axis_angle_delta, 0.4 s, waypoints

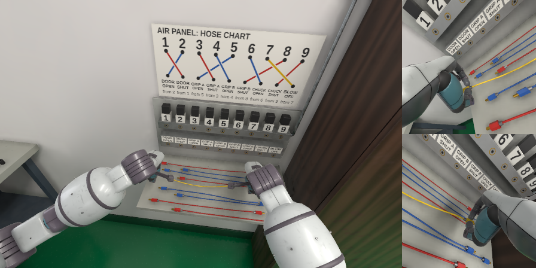R 803 -85 61, 15 -11 -98, 93 36 11, 0, tips 26 46 133, 27 73 136, 9 56 79. L 645 293 63, 3 19 -98, -91 -41 -11, 0, tips 24 -44 133, 28 -71 135, 9 -56 79. Base. Camera 276 -102 708, 70 35 -63, 48 -88 4

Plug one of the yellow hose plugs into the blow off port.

right position: 0.2 -0.1 -3.9; rotation: -0.10 -0.02 -1.00 4.2; thumb: 0.1 0.9 -0.5; index: 0.1 -0.7 -0.3; middle: 0.0 -0.1 0.1
left position: 0.1 0.1 -3.2; rotation: 0.12 0.05 0.99 4.5; thumb: -0.1 -0.3 -0.1; index: 0.1 0.5 -0.3; middle: 0.0 0.0 0.0
base: 0.0 0.0 0.0
